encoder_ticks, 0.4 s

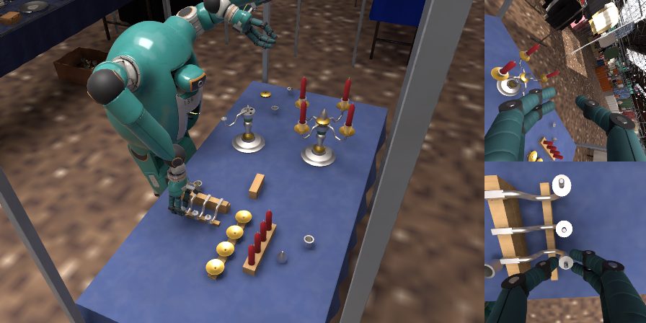R joints -55 140 18 121 -85 28 -43, 290 -389 832, 0 -1 -100, -1 -100 1, 16, tips 0 -18 145, 12 15 146, -12 16 147. L joints 109 53 -55 134 -122 110 65, 429 78 1268, 91 0 -42, 37 -49 79, 30, tips 0 24 145, 12 -23 147, -12 -23 146. Torso joints 487. Base. Camera 872 -1184 1883, -31 69 -66, 92 39 -2
1422,3645,2251,3419,1083,2365,1561,16,0,-18,145,12,15,146,-12,16,147,3291,2650,1424,3573,661,3301,2789,30,0,24,145,12,-23,147,-12,-23,146,487,0,0,2048

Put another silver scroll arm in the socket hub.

1435,3640,2249,3424,1089,2375,1556,0,0,1,138,12,1,140,-12,1,141,3292,2649,1424,3573,662,3301,2789,30,0,24,145,12,-23,146,-12,-23,146,487,0,0,2048
